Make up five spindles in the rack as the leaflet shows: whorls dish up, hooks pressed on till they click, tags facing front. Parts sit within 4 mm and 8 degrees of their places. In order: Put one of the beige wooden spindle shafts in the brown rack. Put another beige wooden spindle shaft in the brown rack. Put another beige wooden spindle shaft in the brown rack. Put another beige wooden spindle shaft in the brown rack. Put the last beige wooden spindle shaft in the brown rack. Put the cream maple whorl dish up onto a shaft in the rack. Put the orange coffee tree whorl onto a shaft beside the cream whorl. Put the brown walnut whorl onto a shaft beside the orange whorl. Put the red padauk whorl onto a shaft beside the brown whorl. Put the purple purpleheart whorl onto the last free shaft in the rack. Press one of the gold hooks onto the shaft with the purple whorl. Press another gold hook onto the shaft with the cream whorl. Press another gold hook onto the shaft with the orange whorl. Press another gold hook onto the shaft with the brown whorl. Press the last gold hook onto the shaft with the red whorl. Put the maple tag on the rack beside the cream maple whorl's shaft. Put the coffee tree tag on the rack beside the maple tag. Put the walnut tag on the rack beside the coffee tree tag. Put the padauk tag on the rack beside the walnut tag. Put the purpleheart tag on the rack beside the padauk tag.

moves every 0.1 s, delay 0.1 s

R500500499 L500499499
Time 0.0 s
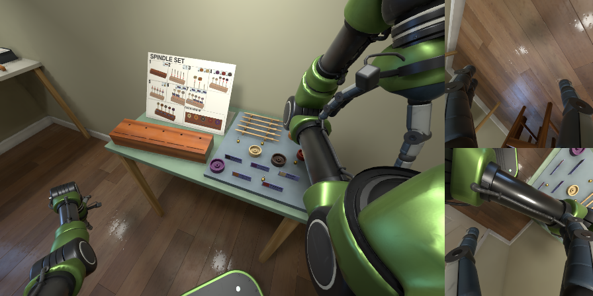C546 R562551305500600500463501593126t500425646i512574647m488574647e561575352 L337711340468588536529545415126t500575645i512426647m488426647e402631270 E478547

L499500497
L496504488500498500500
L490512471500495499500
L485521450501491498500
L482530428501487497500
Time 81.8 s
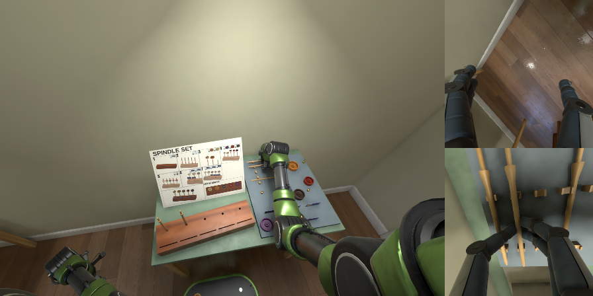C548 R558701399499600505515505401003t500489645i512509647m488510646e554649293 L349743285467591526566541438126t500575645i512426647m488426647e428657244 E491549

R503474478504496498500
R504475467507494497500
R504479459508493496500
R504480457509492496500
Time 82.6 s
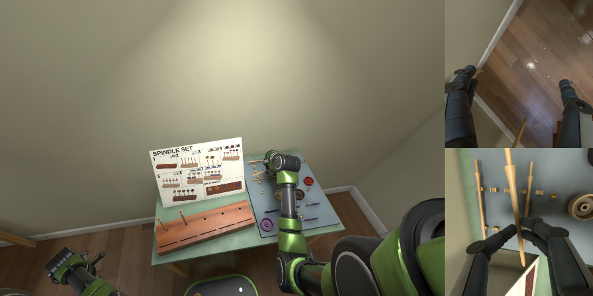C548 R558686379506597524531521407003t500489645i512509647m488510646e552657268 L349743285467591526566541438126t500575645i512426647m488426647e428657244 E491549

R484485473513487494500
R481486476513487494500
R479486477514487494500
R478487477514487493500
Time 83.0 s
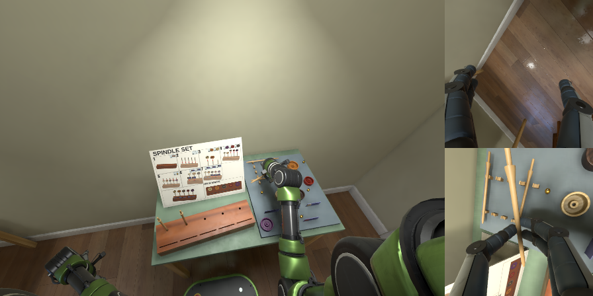C548 R553681370508592539547531417003t500489645i512509647m488510646e551658252 L349743286467591526566541438126t500575645i512426647m488426647e428657244 E491549

R478487478515487493500
R478488479515487493500
R478488479515486494500
R478488478514486494500
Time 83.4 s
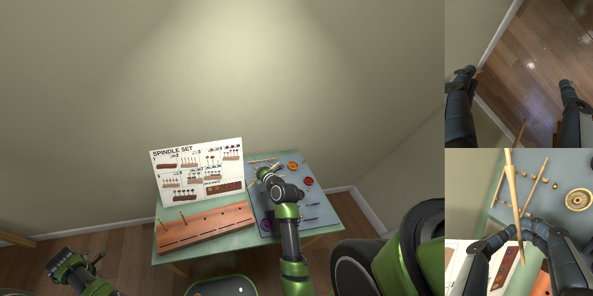C548 R545677364509583556562539432003t500489645i512509647m488510646e551657238 L349743286467591526566541438126t500575645i512426647m488426647e428657244 E491549

R479488478514486494500
R479488478515487494500
R479488477515487494500
R479488477515487494500
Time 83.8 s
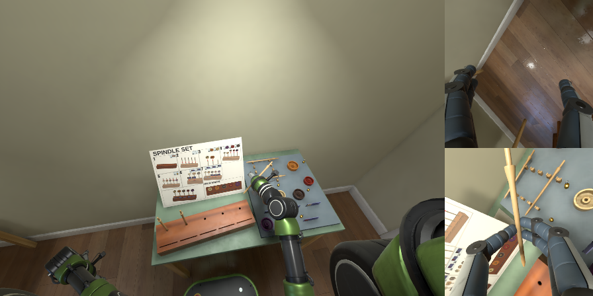C548 R537672357505571570575544450003t500490645i512509647m488510646e552654225 L349743286467591526566541438126t500575645i512426647m488426647e428657244 E491549

R478488478515487493500
R477490480515486493500
R475492480514486493500
R474494480514486494500
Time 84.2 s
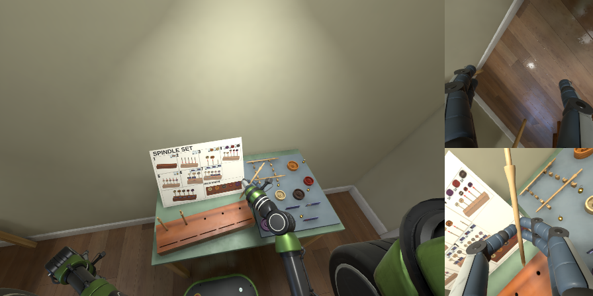C548 R529668350498558581585544470003t500490645i512509647m488510646e555650215 L349743286467591526566541438126t500575645i512426647m488426647e428657245 E491549

R472496480515487494500
R471498480515487494500
R470499480515487493500
R470499480515486493500
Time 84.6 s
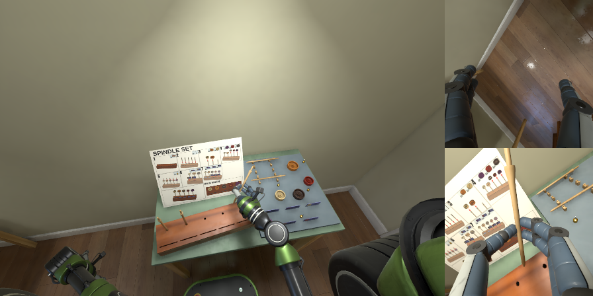C548 R519667344489544589591541491003t500490645i512509647m488510646e561647209 L349743286467591526566541438126t500575645i512426647m488426647e428657245 E491549

R469500481515486493500i500492497m500492496
R468500481515486493500
R468500481515486493500
R468500480515486493500
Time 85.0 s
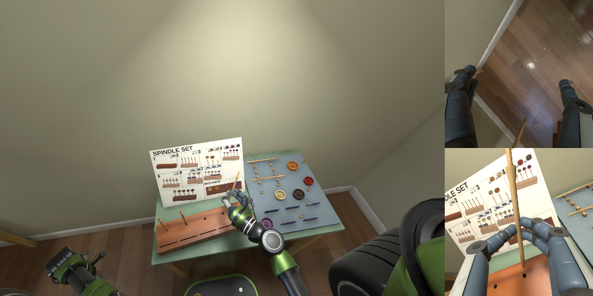C548 R507666337478530593594532512002t500490645i512509647m488510646e568645208 L349743286467591526566541438126t500575645i512426647m488426647e428657245 E491549

R469500481514486494500
R468501481514486494500
R468501482514487493500
R468502481515487493500
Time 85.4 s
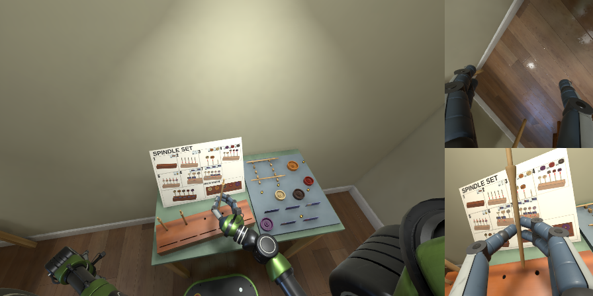C548 R496666331465516592592521532002t500490645i512509647m488510646e574645211 L349743286467591526566541438126t500575645i512426647m488426647e428657245 E491549

R469502481515486493500
R470502481514486494500
R474504484512488495500
R480508488509491496500
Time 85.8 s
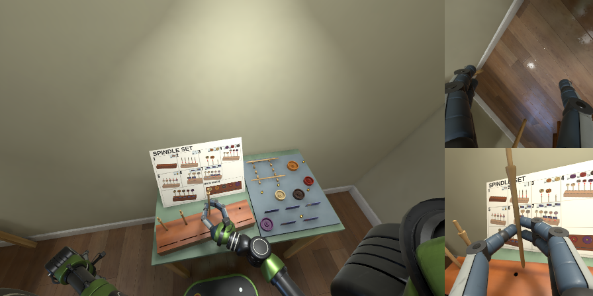C548 R485667325451504587587506548002t500490645i512509647m488510646e577646216 L349743286467591526566541438126t500575645i512426647m488426647e428657245 E491549

R488511493506494497500
R495511496
R499508498
hold
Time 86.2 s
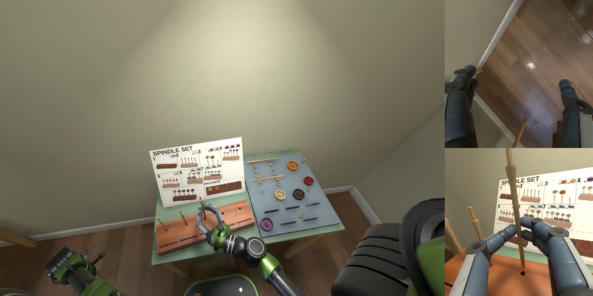C548 R480670322446500584584500554002t500490645i512509647m488510646e577648220 L349743286467591526566541438126t500575645i512426647m488426647e428657244 E491549

hold
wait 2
R500502499500500501500
R500504498501500503500
R500506498
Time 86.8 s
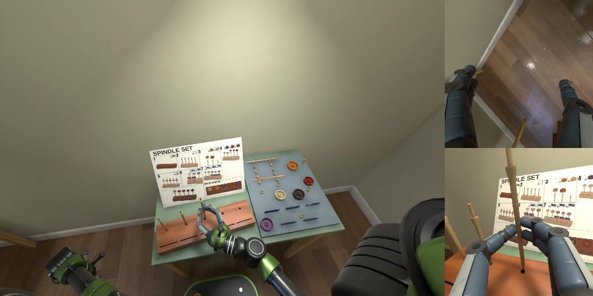C548 R480671322446500584584500554002t500490645i512509647m488510646e577648220 L349743286467591526566541438126t500575645i512426647m488426647e428657245 E491549

R500507499
R500507499
R500507499
R500506499
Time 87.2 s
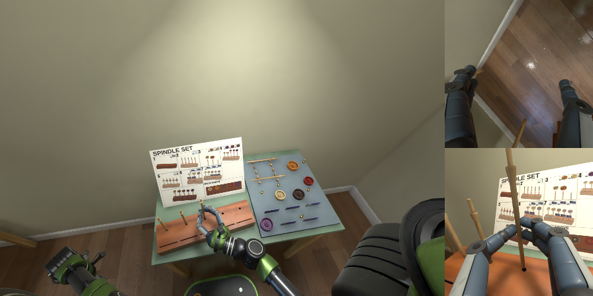C548 R480674322446498584584501554002t500490645i512509647m488510646e577648221 L349743286467591526566541438126t500575645i512426647m488426647e428657245 E491549

R501505499
R501505499
R501505499
R501505499
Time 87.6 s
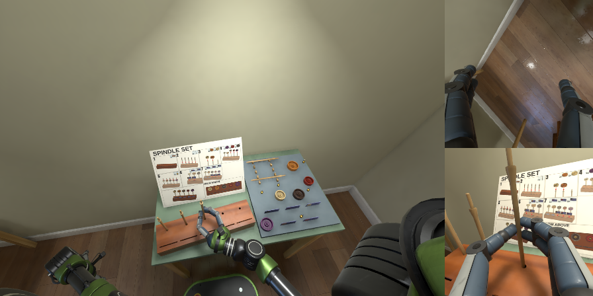C548 R480676321446498584584501554002t500490645i512509647m488510646e577649221 L349743286467591526566541438126t500575645i512426647m488426647e428657245 E491549

R501504499
R500505499
R500507499
R500508499
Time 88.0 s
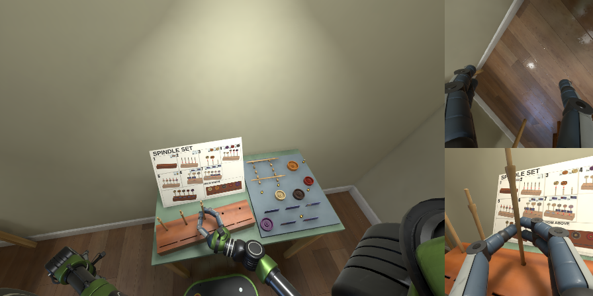C548 R480677321446498584584501554002t500490645i512509647m488510646e576649222 L349743286467591526566541438126t500575645i512426647m488426647e428657245 E491549

R501508500
R501507500
R501507500
R501507499
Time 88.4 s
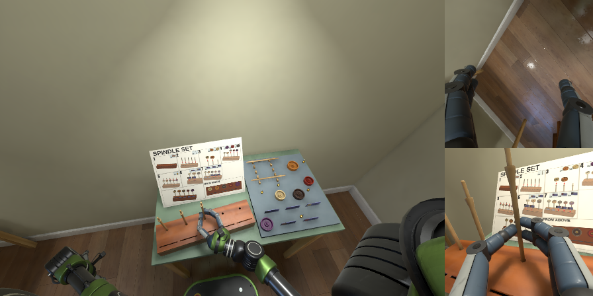C548 R480680322446498584584501554002t500490645i512509647m488510646e576649223 L349743286467591526566541438126t500575645i512426647m488426647e428657245 E491549

R501507499
R501507499
R501507500
R501507500
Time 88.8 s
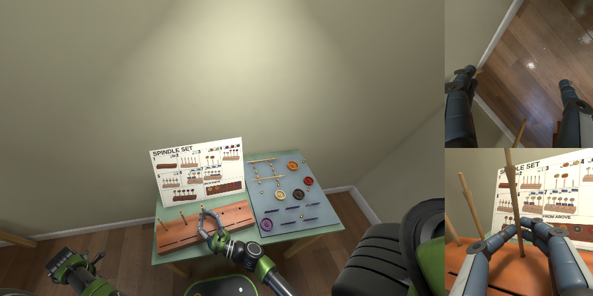C548 R480683321446498584584501554002t500490645i512509647m488510646e575650223 L349743286467591526566541438126t500575645i512426647m488426647e428657245 E491549

R501507500
R501506499
R500505499
R500505499
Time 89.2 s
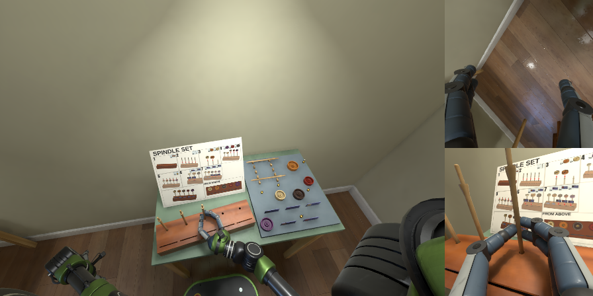C548 R480685322446498584584501554002t500490645i512509647m488510646e575650224 L349743286467591526566541438126t500575645i512426647m488426647e428657245 E491549

R500504499
R501504499
R501503499
R501503499
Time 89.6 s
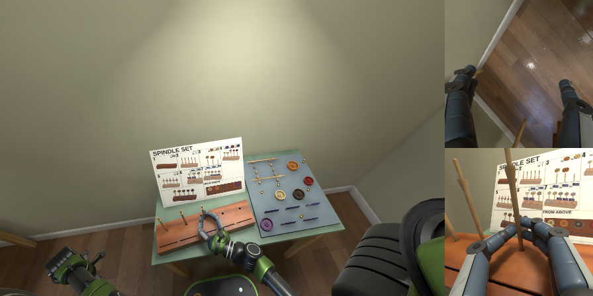C548 R480687322446498584584501554002t500490645i512509647m488510646e574650224 L349743286467591526566541438126t500575645i512426647m488426647e428657244 E491549

R500502499
R500502499
R501500499
R501499499
hold
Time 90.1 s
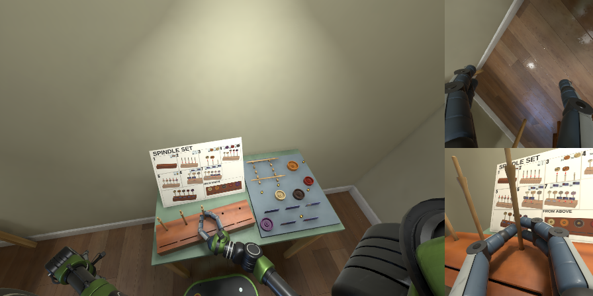C548 R480687322446498584584501554002t500490645i512509647m488510646e574651225 L349743286467591526566541438126t500575645i512426647m488426647e428657245 E491549

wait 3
Rt500508497m500493497
Rt500504499i500496499m500497499
Rt500499500i500501500m500501500
Rt500498500i500502500m500502500
Rt500497500i500503500m500503500
Rt500496500i500504500m500504500
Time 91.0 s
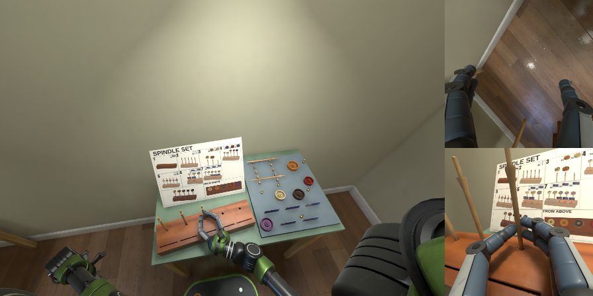C548 R480687321446498584584501554007t500488645i512511647m488512646e574651225 L349743286467591526566541438126t500575645i512426647m488426647e428657245 E491549

Rt500495500i500506500m500505500
Rm500503500
hold
hold
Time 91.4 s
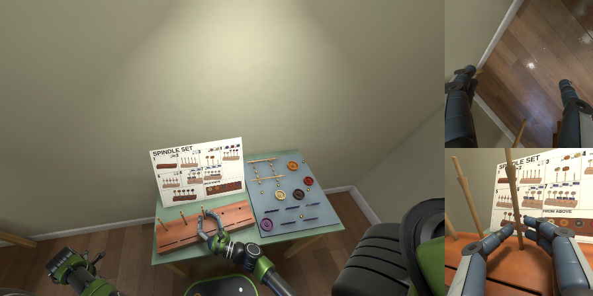C548 R480687322446498584584501554017t500483645i512517647m488516646e574651225 L349743286467591526566541438126t500575645i512426647m488426647e428657245 E491549

Rt500499500
Rm500501500
R501500499
R503500496
R505499493
R508498487
R511496483
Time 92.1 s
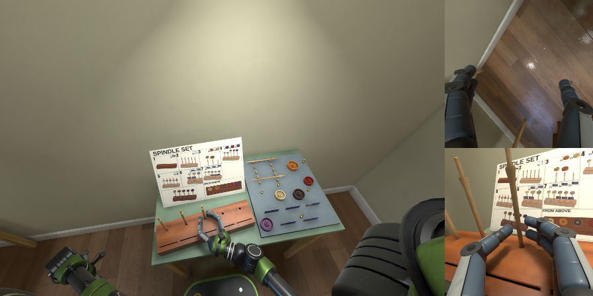C548 R481687320446498584584501554018t500482645i512517647m488517646e575650224 L349743286467591526566541438126t500575645i512426647m488426647e428657244 E491549

R512497482
R511498485
R507499491
hold
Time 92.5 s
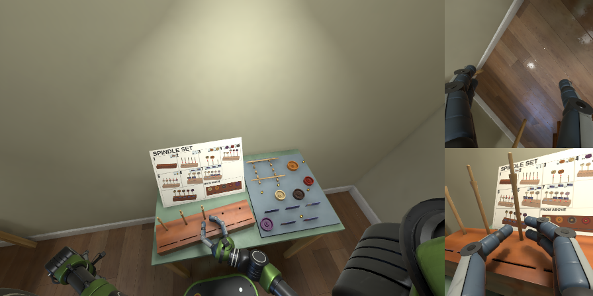C548 R484686315446498584584501554018t500482645i512517647m488517646e579648220 L349743286467591526566542438126t500575645i512426647m488426647e428657245 E491549

hold
hold
R503499501499501501500
R505498503498503501500
R510497506495505502500
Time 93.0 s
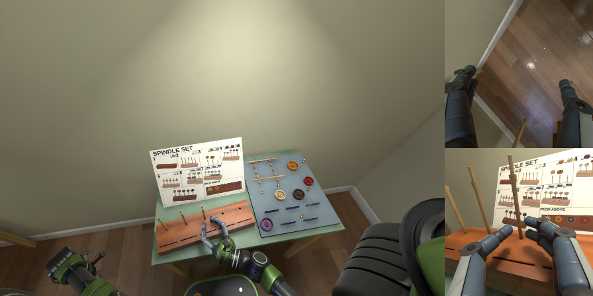C548 R485686314446498584584502554018t500482645i512517647m488517646e580647220 L349743286467591526566541438126t500575645i512426647m488426647e428657245 E491549

R514496509493507503500
R520494513489509505500
R524491516487511506500
R527490519486513507500
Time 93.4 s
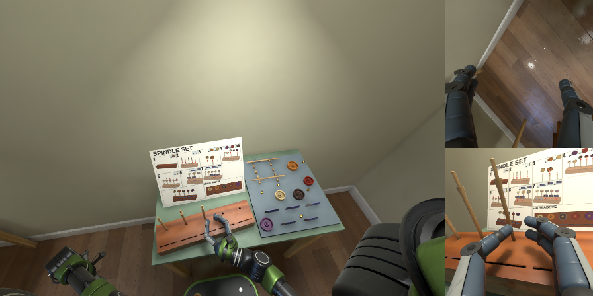C548 R489685317452503588587509548018t500482645i512517647m488517646e580646217 L349743286467591526566541438126t500575645i512426647m488426647e428657245 E491549

R528490521486514507500
R529490521485514507500
R529489522485514507500
R529489521485514507500
